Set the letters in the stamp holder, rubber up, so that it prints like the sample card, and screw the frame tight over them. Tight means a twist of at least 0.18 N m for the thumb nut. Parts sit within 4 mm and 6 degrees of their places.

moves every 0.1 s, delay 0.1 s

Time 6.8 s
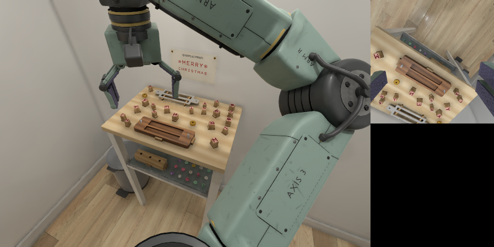C543 R476555328500600500402500481120e551537303

hold
B500501499
B502505495
B504510490
B505515484
B506519479
B508524474
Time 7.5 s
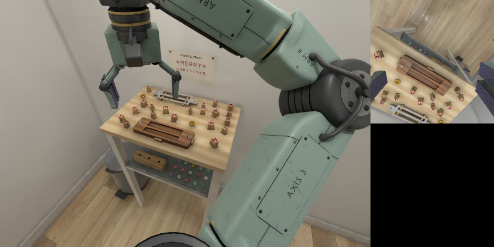C543 R476555328500600500402500481120e551537302

B510528470
B512531467
B513534464
B514537461
B515540457
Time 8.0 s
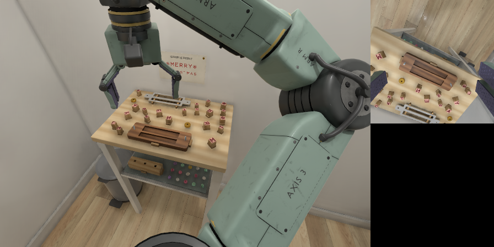C543 R476555328500600500402500481120e551538302

B515541456
B516543454
B516542455
B516543454
B516543453
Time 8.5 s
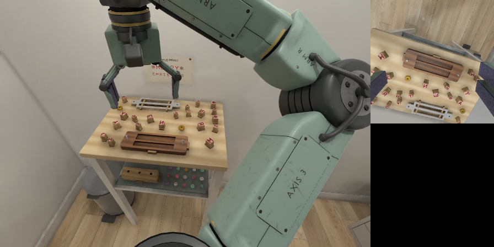C543 R476555328500600500402500481120e551538302

B515541456
B515539458
B514537460
B513535462
B512531467
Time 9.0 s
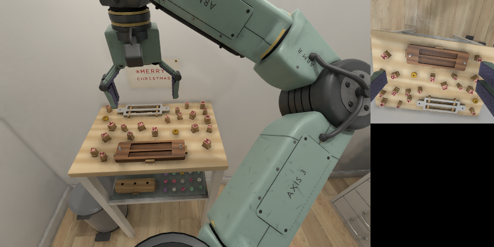C543 R476555328500600500402500481120e551537302

B510528470
B508524474
B507520479
B506516484
B504511488
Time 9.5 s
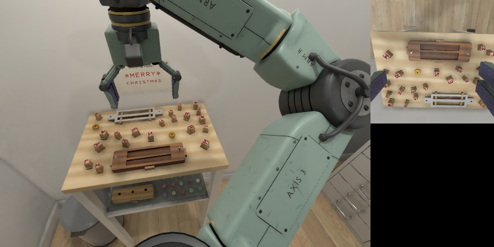C543 R476555328500600500402500481120e551537303

B502506493
hold
hold
hold
hold
R500502503500504500496
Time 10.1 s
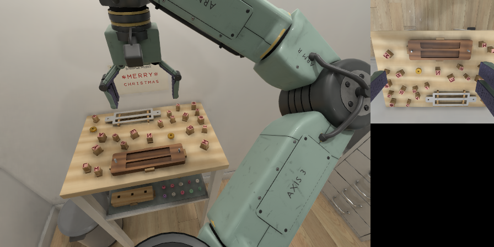C543 R476555328500600500402500481120e551537303

R501504507500508500488
R503506510500513500500
R504508512500516500483
R504509514500517500500
R503509515500518500491
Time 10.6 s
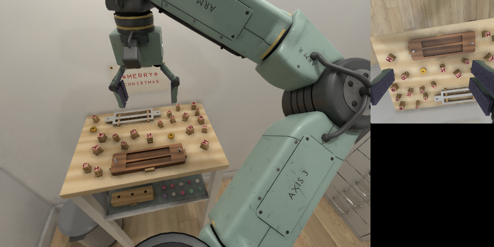C543 R477558333500600500400500502099e552537301

R503509514500518500500
R504509513501518500487
R504509513501517500500e502495494
R503510514500518500486e501494494
R503510514500518500500
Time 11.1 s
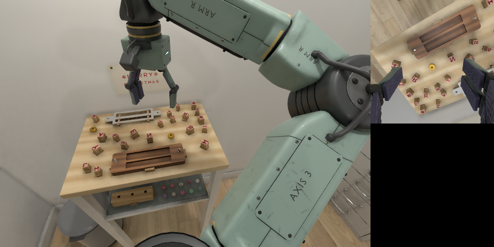C543 R479563340500600500406500534082e552534299

R503509515501518500487
R503508514501517501500
R503508514500517500487e499503503
R503508514500518500500e499504505
R503509514500518500487e499502503
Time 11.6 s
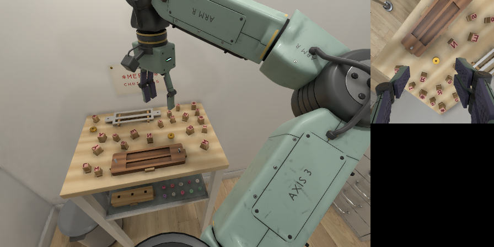C543 R481569349500600500425500566058e552534300

R503509514501518500500e500505505
R503509515501517500487e499511509
R503509515500517500500e499508508
R503509514500517500487
R503509514501518500500
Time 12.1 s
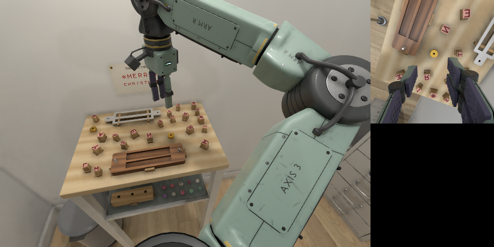C543 R482573356500600499448500585041e551537303

R503509513501517500492
R503507511500514500500e498503503
R502504508500509500500e499506505
R501502504500505500500e500505504
R500501501
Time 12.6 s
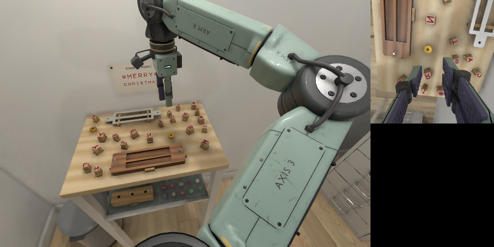C543 R484577362500600500471500596031e550538305

hold
hold
hold
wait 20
R502505506500503502500
R504510513500506504503
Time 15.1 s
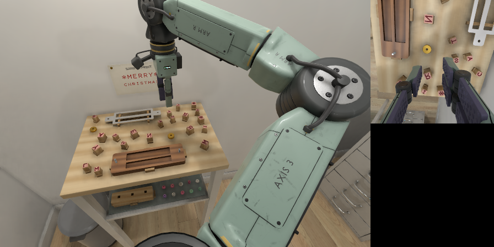C543 R484578363499600500473500596031e550539305

R506516522500509507500
R506521529500511509496
R507522532500513509500
R508522533500513509500
R508521532500513509500
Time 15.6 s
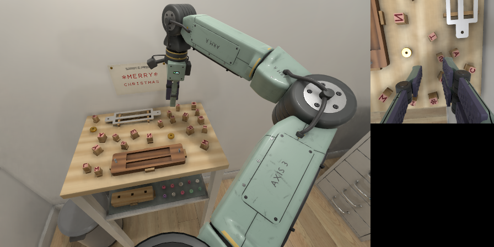C543 R488588377484599501493498600028e553549309

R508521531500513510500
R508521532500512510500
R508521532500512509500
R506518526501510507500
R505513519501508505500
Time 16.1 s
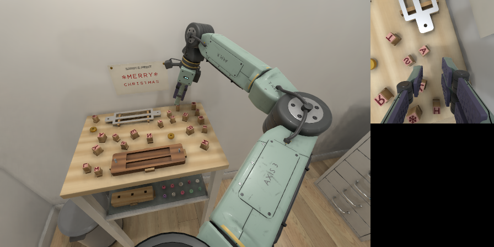C543 R492599394469595505515500599028e553560313

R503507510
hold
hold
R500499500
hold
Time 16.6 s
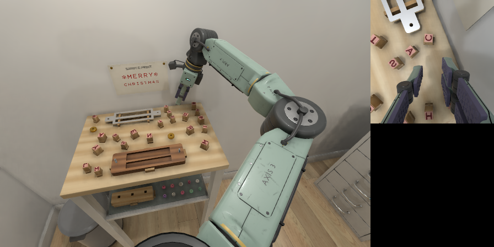C543 R493601396467594506519500598028e553561313

hold
R485504501500501501503
R471508503500503501496
R466511503500503500500
R470510502
R482506500500501500500
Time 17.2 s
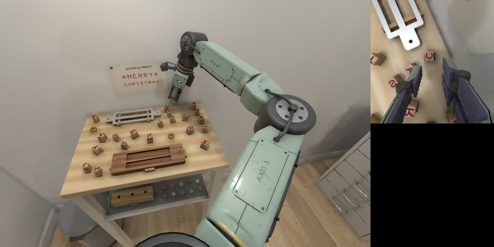C543 R480605397467594508522500597024e548562317

R494502500500501500500
hold
hold
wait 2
R500501500
R499503500
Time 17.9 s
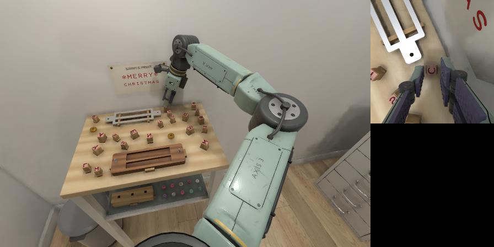C543 R478605397467594508523500597024e547562318

R499505500
R499506500
R500506500
R500506499
R500506499
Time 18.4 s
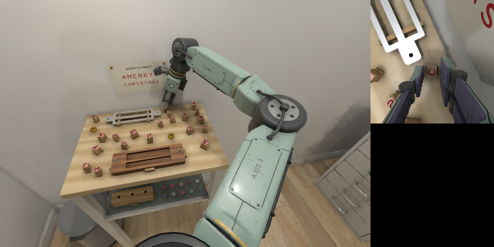C543 R478608397467594508523500597024e548564318

R500506500
R500506500
R499506500
R499505500
R499503500
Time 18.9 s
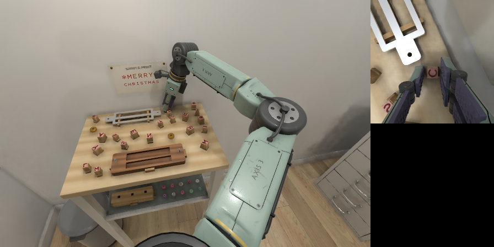C543 R478611397467594508523500597024e548565318

R500502500
hold
hold
R500500500500500500488
hold
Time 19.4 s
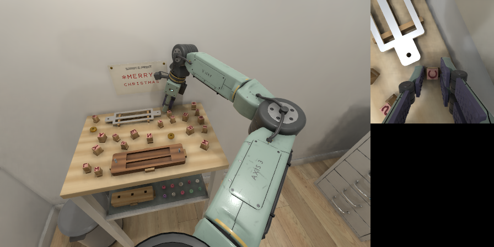C543 R478612397467594508523500597024e548566318

hold
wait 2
R500500500500500500496
hold
hold
R500495500
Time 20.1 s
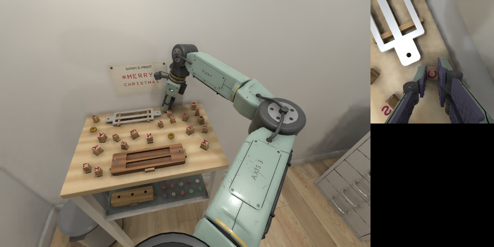C543 R478612397467594508523500597016e548566318

R500490499
R501484497
R501480494
R502480487500499500500
R502484479500497500500
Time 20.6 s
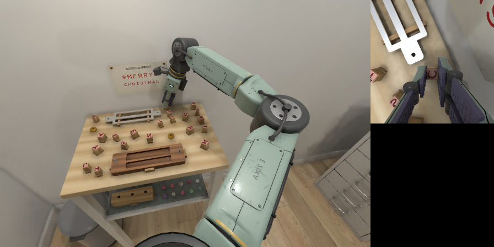C543 R478605395467594508523500597016e549561316

R503490471500494500500
R503496465499492500500
R503500461499492500500
R503501461499492500500
R504500461499492500500
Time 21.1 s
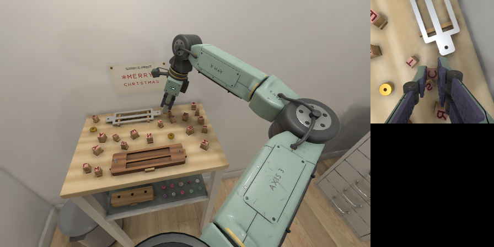C543 R479601378466594505512499599016e559561307

R505499460499492500500
R505500461499492500500
R504500460499491500500e516501479
R504500461499491500500e515501479
R505499460499491500500
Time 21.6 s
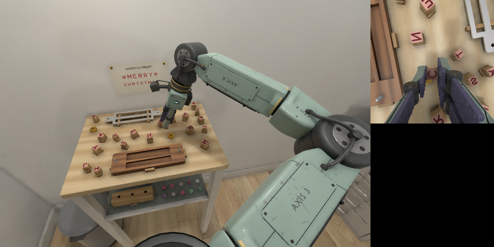C543 R482601354466594499495499600016e568561295

R505499461499492500500
R504500461499492500500
R503501464499492500500
R503502469499493500500
R503506477
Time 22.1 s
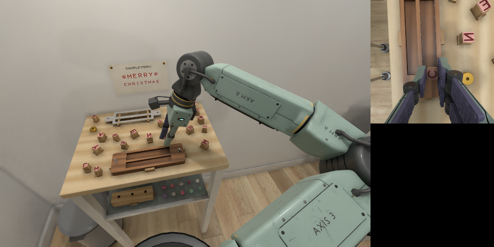C543 R484601336467594494482500598016e575564285

R502509485499498501500
R501510492
R501509497
R500507499
R500505499
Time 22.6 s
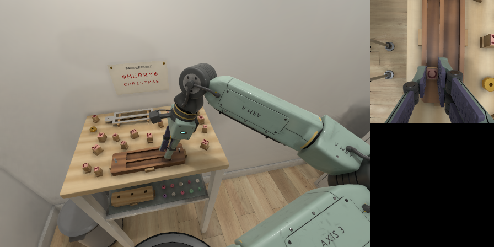C543 R485605330466594493479500598016e577567282

R500503500
hold
hold
hold
R500500501
R500501502
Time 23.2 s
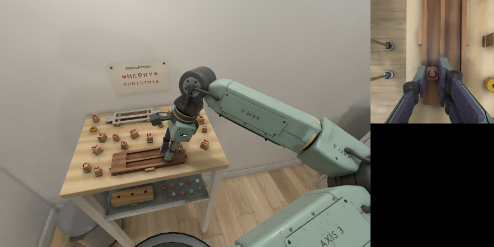C543 R485606330466594493479500598016e577567282

hold
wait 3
R500501500
R500502499
R501503499
R501503500
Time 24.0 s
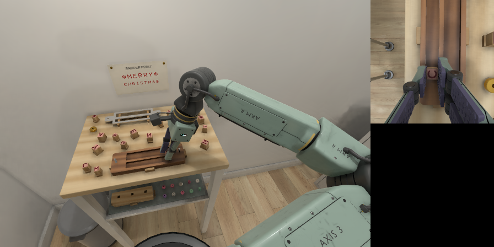C543 R485607330466594493479500598016e577568282

R500503501
R500504501
R500504500
R500503500
R500502500
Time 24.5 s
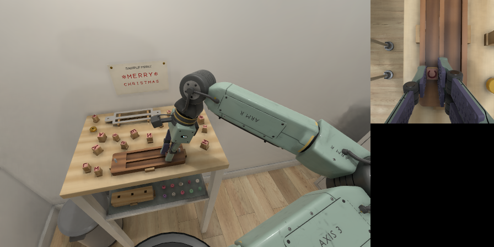C543 R485609331466594493479500598016e577569282

R500500500
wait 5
R500500500500500500514
R500500500500500500506
hold
hold
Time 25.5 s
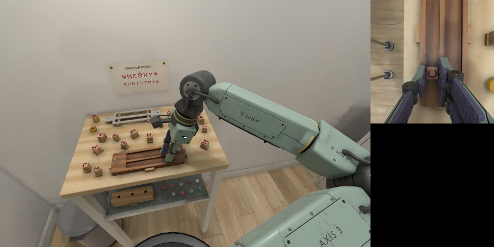C543 R485609331466594493479500598022e577569282

hold
hold
R500497500
R501493501
R502489503501498499500
R503487507501495498500
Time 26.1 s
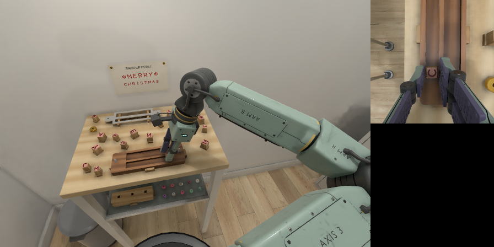C543 R486606331467594493478500598022e577567283

R507491515501491497500
R510496523501487497504
R511498528502484496500
R511497530502483495500
R512498529502483495497
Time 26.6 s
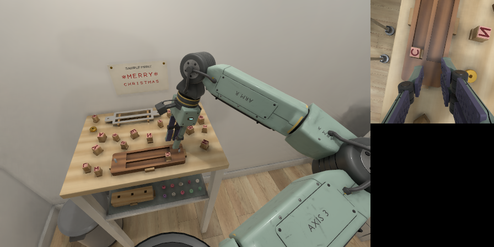C543 R491603343475596488455500590026e571566292

R513499529503483495500
R514500529503482496500e488492515
R513500528504482496500e488482511
R512500528504483496500e488484510
R512499529504484496500e488491512
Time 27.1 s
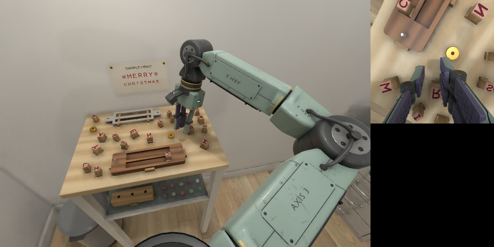C543 R498602360488598487427500568023e565560301

R512500528504484496500e488487510
R512500529505483496504e488485509
R511500528505483497500e489493510
R512500529505483498500
R512500530505483498500
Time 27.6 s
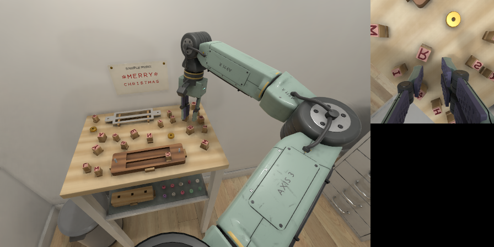C543 R505602376496600492409500542027e558557307

R512500530505484498500
R512500530505483498500
R512501528505483498500
R510503523505487498503
R507506517504491499500
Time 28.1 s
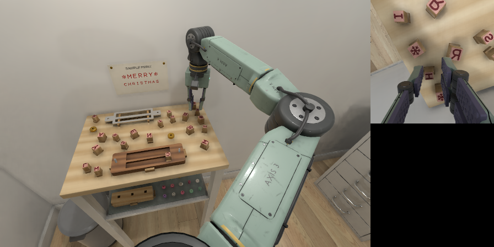C543 R510603389500600498401500516028e553558312

R503507509502495499497
R501506502
R500504500
hold
hold
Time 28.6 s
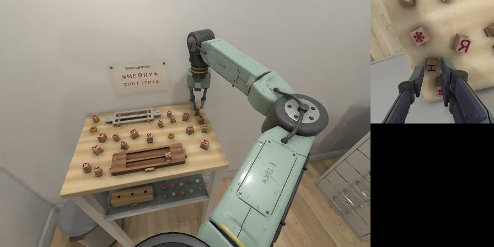C543 R511605391501600500401501512025e553560313

hold
R500501500
R500502500500500501500
R501504499
R501505499500499501500
R501505499
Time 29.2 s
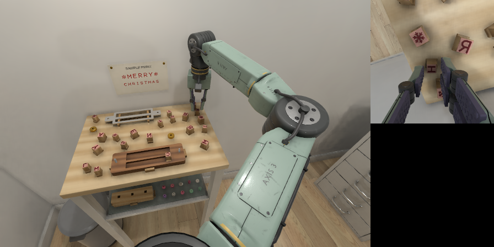C543 R511607391500600500401500512025e553561312

R501505500
R500505500
R500505500
R500504500
R500503500
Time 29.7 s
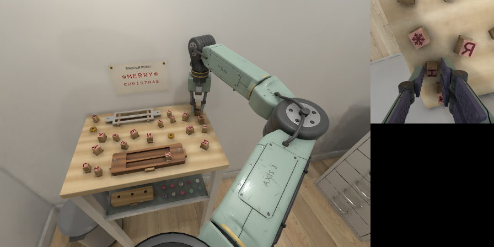C543 R511610391499600500401499511025e554562312

hold
hold
hold
R500500500500500500488
hold
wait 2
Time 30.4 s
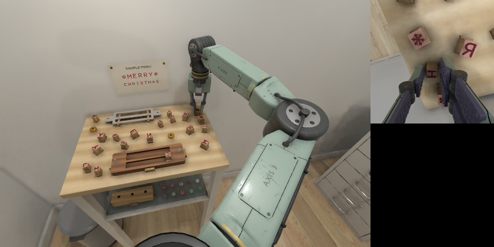C543 R511610391499600500401499511019e554562312

hold
hold
R500500500500500500496
hold
hold
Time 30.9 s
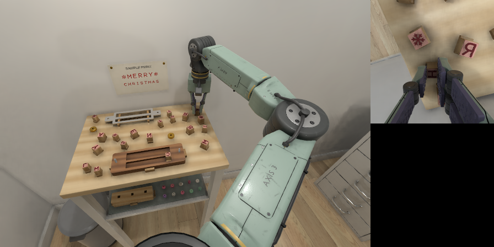C543 R511610391499600500401499511016e554562312

R500495500
R500489500
R500484499
R499481498
R496483493
R493487488
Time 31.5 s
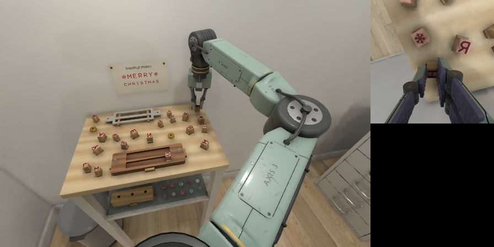C543 R511602390499600500401499511016e553558312

R491491483500504500500
R489495479499509500500
R488497476499513500500
R488499475499516500500
R486499473500517500500
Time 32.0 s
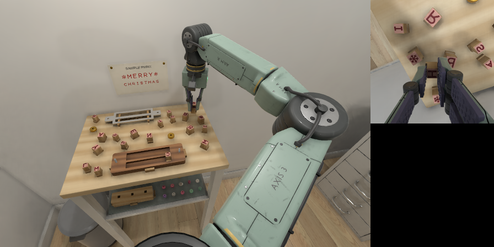C543 R505599380500600500403500526016e557555307

R486500472500517500500
R486500472499517500500
R486500473499518501500
R485500472499518501500
R486499471499517500500
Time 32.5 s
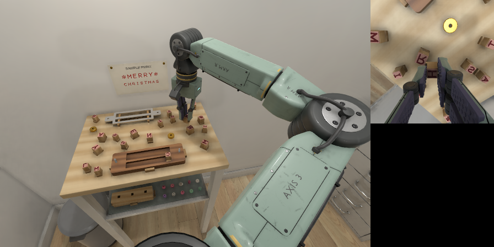C543 R498599365500600501417500556016e561551301

R486499472499517500500
R486499473500517500500
R486499473500517500500
R487499473499517501500e503496493
R486500473499518501500e503504498
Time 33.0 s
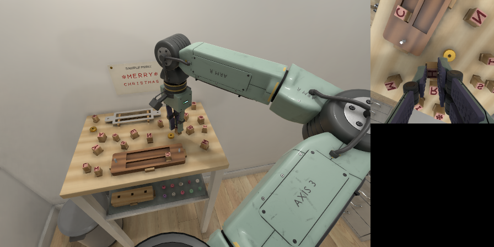C543 R490599350501600501439500579016e563547296

R486500474500518500500e501500498
R486499474500517500500
R486499474499517501500e500497498
R487500475499516501500e501505503
R487502476499515500500e500502503
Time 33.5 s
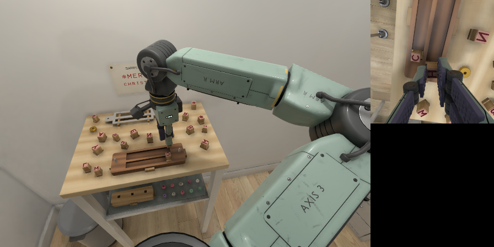C543 R482599334500600500470500595016e563546295

R492506484499510500500
R496510491500505500500
R499512497
R500511500
R500508500
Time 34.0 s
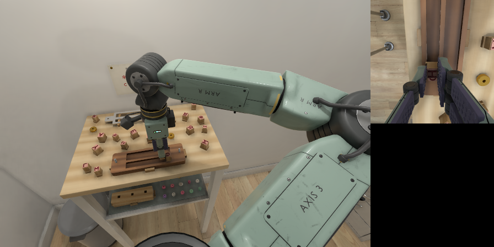C543 R480603329500600500480500598016e563547295

R500505500
hold
hold
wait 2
R501501500
R500502501
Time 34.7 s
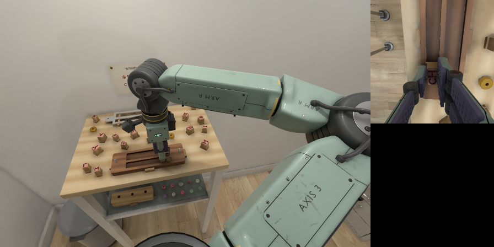C543 R480605329500600500479500598016e563548295

R500502501
R500502501
R500502500
R500502500
R501502500
